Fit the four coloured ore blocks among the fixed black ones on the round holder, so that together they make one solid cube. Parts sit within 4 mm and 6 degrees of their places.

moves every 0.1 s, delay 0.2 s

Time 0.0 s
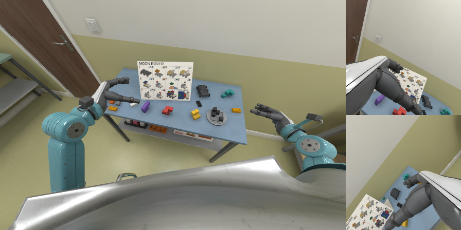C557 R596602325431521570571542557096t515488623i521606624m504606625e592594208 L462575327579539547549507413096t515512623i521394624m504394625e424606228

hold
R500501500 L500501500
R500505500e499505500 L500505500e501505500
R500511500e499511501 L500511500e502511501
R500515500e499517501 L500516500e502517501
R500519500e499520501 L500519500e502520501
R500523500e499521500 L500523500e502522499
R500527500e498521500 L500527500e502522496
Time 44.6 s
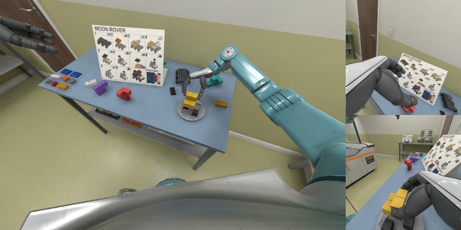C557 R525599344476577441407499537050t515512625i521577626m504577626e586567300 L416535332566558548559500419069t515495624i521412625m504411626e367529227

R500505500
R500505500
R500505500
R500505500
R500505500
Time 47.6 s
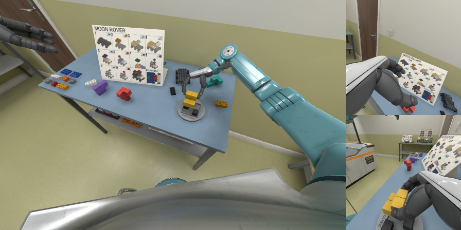C557 R524598344476577441407499537050t514512624i521576625m504577625e586567301 L416535332566558548559500419069t515495624i521412625m504411626e367529227

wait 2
R500501500
R501503500
R501504500499500500500
R501504500
R500504500
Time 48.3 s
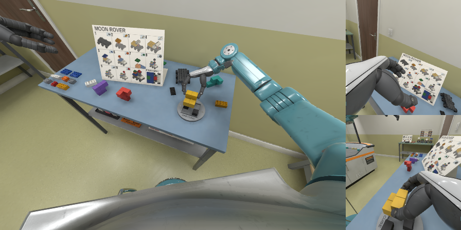C557 R524598344476577441407499537050t514512624i521576625m504577625e586567301 L416535332566558548559500419069t515495624i521412625m504411626e367529227

R500505500
R500505500
R500505500
R500505500
R500505500
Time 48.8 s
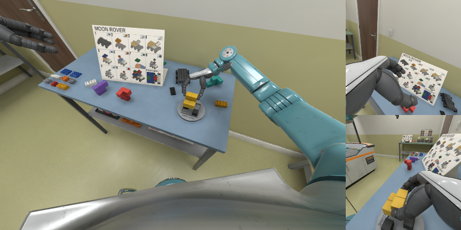C557 R524600344476576440407499537050t514512624i521576625m504577625e585567301 L416535332566558548559500419069t515495624i521412625m504411626e367529227

R500505500
R500505500
R500505500t501518498i499490499
R500505500
R500506500
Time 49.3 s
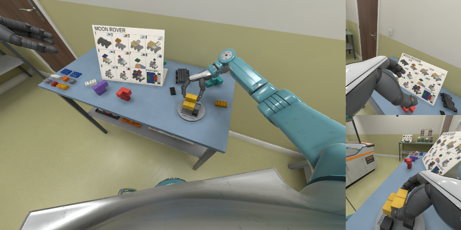C557 R524603344476576440407499537050t514512624i521576625m504577625e585568300 L416535332566558548559500419069t515495624i521412625m504411626e367529227

R499506501
R499505501
R499504501
R500505500
R500505500
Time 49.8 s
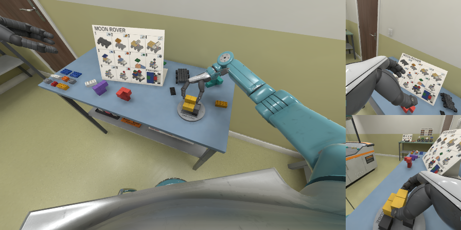C557 R524606344476576440407499537050t515512624i520577625m504577625e584569300 L416535332566558548559500419069t515495624i521412625m504411626e367529227

R500505500
R501507499
R501506500
R501505501
R501505501
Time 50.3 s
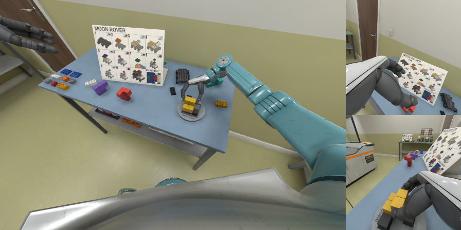C557 R524609344475576440407499537050t515512624i520577625m504577625e583570300 L416535332566558548559500419069t515495624i521412625m504411626e367529227

R501505500
R500506500
R500506500
R501505500
R501504500
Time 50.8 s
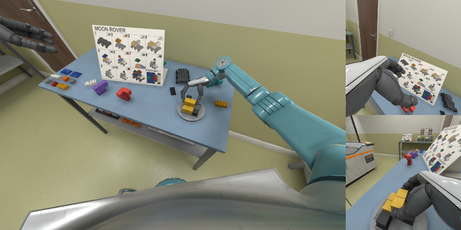C557 R524612345475576440407499537050t515512624i520577625m504577625e582571300 L416535332566558548559500419069t515495624i521412625m504411626e367529227

R500503500
R500503500
hold
hold
R500500500
hold
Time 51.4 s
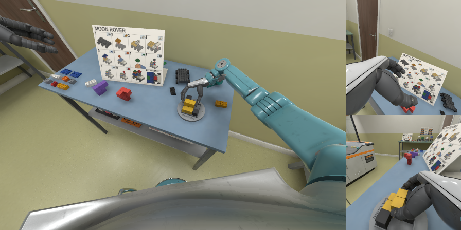C557 R524613345475576440407499537050t515512624i520577625m504577625e581571300 L416535332566558548559500419069t515495624i521412625m504411626e367529227

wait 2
Rt500516499i500491499m501492498
Rt500507500i500496500m500497500
Rt500499500i500501500m500501500
Ri500501500
Rt500499500i500502500m500502500
Rt500498500i500502500m500502500
Rt500496500i500505500m500505500
Rt500491500i500511500m500511500
Rt500487500i500516500m500515500
Rt500490500m500513500
Rt500496500
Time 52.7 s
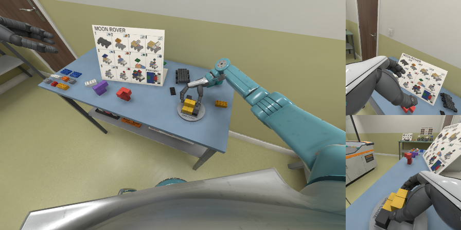C557 R524613345476576440407499537068t515504625i520586626m504586625e581571300 L416535332566558548559500419069t515495624i521412625m504411626e367529227

Ri501502500
hold
R501496501
R501491503
R502480506
R504469508500501500500
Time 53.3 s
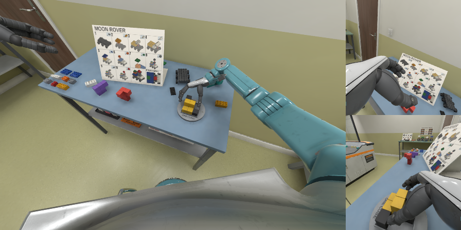C557 R524613345476576440407499537085t515497625i521596626m504596625e581571300 L416535332566558548559500419069t515495624i521412625m504411626e367529227

R509471510499506500500
R514479511499513500500
R516489510499518501500
R516495508499519501500
R516498508498518501500
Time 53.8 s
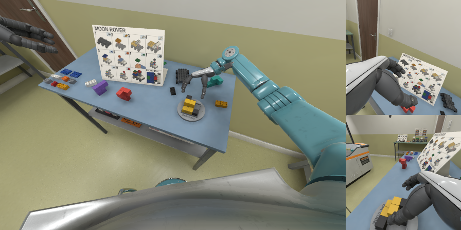C557 R528600350470576443411500546085t515497625i521596626m504596625e586567301 L416535332566558548559500419069t515495624i521412625m504411626e367529227

R516499508498518501500
R515500507499519501500
R515500507499519501500
R515500507499518502500e522500483
R515500507499518502500e521499483
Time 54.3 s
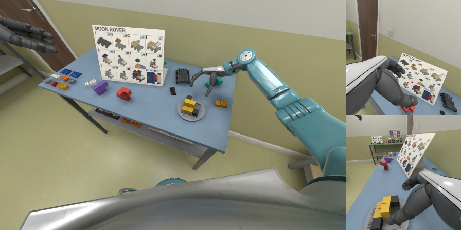C557 R535599354451574455433500574085t515497625i521596626m504596625e599570292 L416535332566558548559500419069t515495624i521412625m504411626e367529227

R515500507499518501500
R515500506500519501500
R515500506500519501500
R514501506499518501500
R514500507499518501500
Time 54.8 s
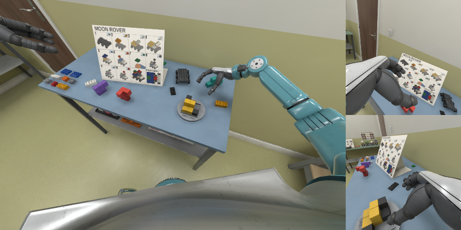C557 R543598359436573474462500592085t515497625i521596626m504596625e610570283 L416535332566558548559500419069t515495624i521412625m504411626e367529227

R514500506500518502500
R514500506500518502500
R514500506500518501500
R514500506500519501500
R513501506500519501500
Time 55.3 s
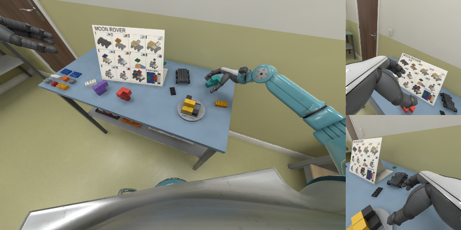C557 R550598363430571494492500600085t515497625i521596626m504596625e617568275 L416535332566558548559500419069t515495624i521412625m504411626e367529227

R513500506500518502500
R513500506500518502500
R513500507500519501500
R512500507500519501500
R513500507501518501500
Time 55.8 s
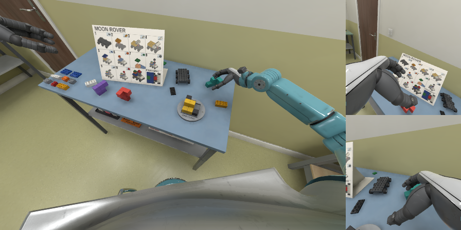C557 R557598367430569519526500597085t515497625i521596626m504596625e620569270 L416535332566558548559500419069t515495624i521412625m504411626e367529227

R513501507501518501500
R512501507501519501500
R512500507501519501500e487515501
R512500507501519501500
R511501507501518501500
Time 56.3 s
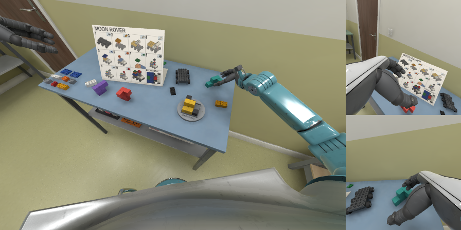C557 R565598372439567542557500582085t515497625i521596626m504596625e614578268 L416535332566558548559500419069t515495624i521412625m504411626e367529227

R511503509501518500500
R510504511501518500500
R508507512501517501500
R505509514501515501500
R502511513500510500500
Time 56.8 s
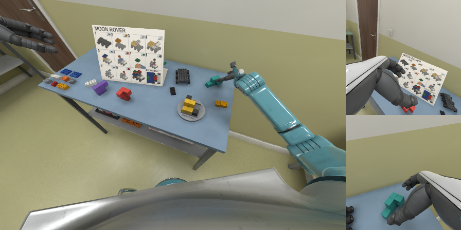C557 R572599377458565564584500555085t515497625i521596626m504596625e605585270 L416535332566558548559500419069t515495624i521412625m504411626e367529227

R499510510500505499500
R498506506
R499502502
hold
hold
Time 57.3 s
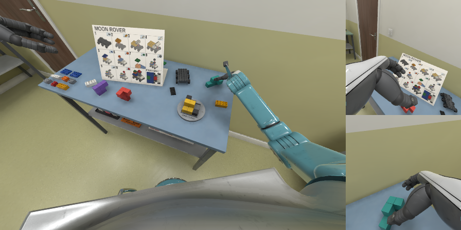C557 R574603383469564570591500541085t515497625i521596626m504596625e596589275 L416535332566558548559500419069t515495624i521412625m504411626e367529227

hold
R499503504t500504500i500497500m500495500
R497507508
R495512512t500504500i500497500m500495500e492499508
R494516515t500504500i500497500m500495500e489499510
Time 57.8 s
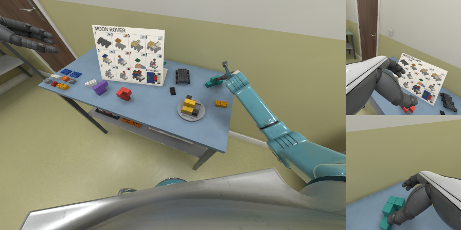C557 R574605385469564570591500541080t515499625i521595626m504594625e595589275 L416535332566558548559500419069t515495624i521412625m504411626e367529227

R493518516m500495500e486501510
R494517515t500503500i500497500m500495500e485501510
R495514512t500503500i500497500m500495500e488500508
R496510509t500503500m500495500e491499506
R497507505500501500500t500503500i500497500m500495500
